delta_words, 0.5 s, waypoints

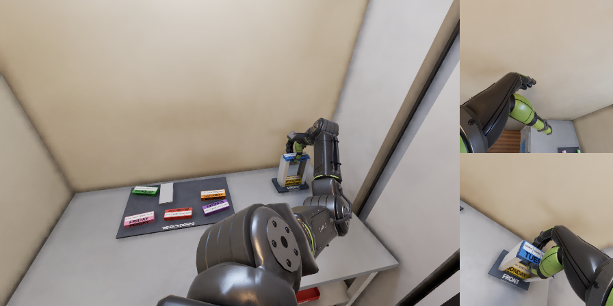R 267 477 698, -4 99 10, -19 -10 98, 34, tips 15 20 124, 23 69 125, 6 69 125, -10 43 56, -22 42 51. L -414 -98 -56, -29 59 75, 90 -10 43, 96, tips 15 12 123, 21 -106 124, 4 -106 125, -13 -107 122, -28 -104 102. Base. Head -79 33. Camera 1448, 0 55 83, 100 0 0

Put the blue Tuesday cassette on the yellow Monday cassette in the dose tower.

R down 55 tipaway 0 close 15t504538486i498480494m500482493r500500500l501500500 L right 0 tipaway 0 B500500500 E500500
